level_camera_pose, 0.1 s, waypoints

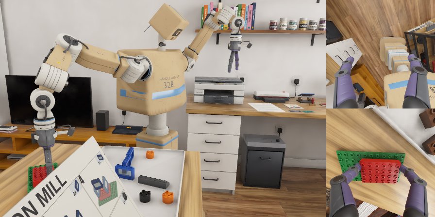R -361 405 782, 0 100 -1, 43 0 -90, 89, tips 0 -54 146, 0 51 147. L 382 131 1448, 0 100 0, -50 0 -87, 126, tips 0 75 146, 0 -74 147. Base. Camera 437, 0 24 97, 100 -1 0
R410601445500600499543500410089t500500500i500500500 L595533612500600500450500413126t500500500i500500500 B500500500

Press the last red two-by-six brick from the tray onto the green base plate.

R409602447500600501543501410074t500529497i500459493
